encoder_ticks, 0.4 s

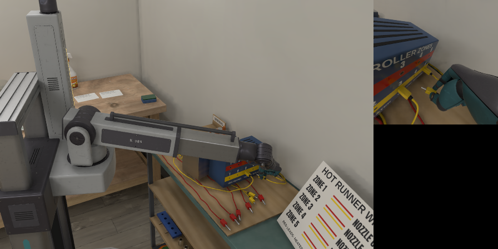R joints 11 82 205 37 -66 -50, 775 -12 913, -13 19 -97, 83 55 0, 0, tips 15 41 121, 16 62 122, 7 33 71, -8 29 65, -17 31 57. Torso joints 704. Base. Camera 249 -1257 1884, 13 87 -48, 99 -14 1
2168,2978,205,2470,1300,1476,0,15,41,121,16,62,122,7,33,71,-8,29,65,-17,31,57,704,0,0,2048

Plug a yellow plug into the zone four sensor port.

2143,2976,175,2427,1391,1629,0,22,80,93,24,20,99,7,32,69,-8,29,63,-17,31,58,704,0,0,2048
